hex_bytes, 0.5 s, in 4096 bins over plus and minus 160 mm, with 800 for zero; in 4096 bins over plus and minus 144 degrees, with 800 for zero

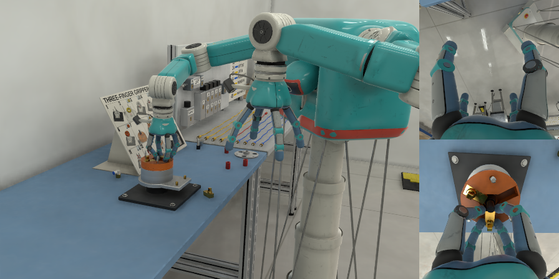R -130 410 1285, 0 100 3, 90 -2 44, 24, tips 0 -17 123, 21 0 123, 0 20 123, -18 0 123. L 117 232 826, 0 100 0, -22 0 97, 126, tips 0 73 123, 73 0 123, 0 -73 123, -73 0 123. Base. Camera 536, 1 26 96, 100 -3 0

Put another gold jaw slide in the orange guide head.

8058007CD800800800B788007B58078318007F88008237FF7A2800804800800800800800800000800800800800800800800800800800800800800800800
